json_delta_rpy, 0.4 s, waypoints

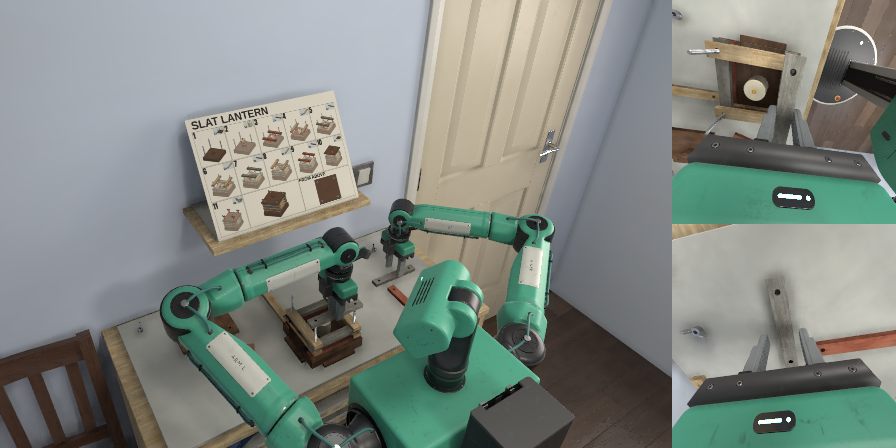R 590 -328 47, 0 0 -100, -100 0 0, 44. L 425 4 165, 0 0 -100, -100 1 0, 23. Base. Camera -385 572 1139, 67 -46 -58, -54 -84 4

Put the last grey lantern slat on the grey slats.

{"right": {"position": {"x": -0.3, "y": 0.0, "z": -0.2}}, "left": {"position": {"x": -0.3, "y": -1.0, "z": -4.8}, "grip": 0.00}}
